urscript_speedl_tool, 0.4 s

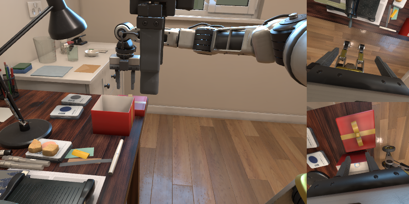R -98 340 827, 0 100 0, 100 0 -2, 45. L 4 95 299, 0 100 0, 8 0 100, 110. Camera 467, 2 44 90, 100 -4 0

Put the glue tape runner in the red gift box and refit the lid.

speedl(in_tool([0.105, 0.034, 0.070, 0.00, -0.01, -0.05]), a=5) # right
rq_move(152) # right
speedl(in_tool([0.000, 0.000, 0.000, 0.00, 0.00, 0.00]), a=5) # left
rq_move(0) # left
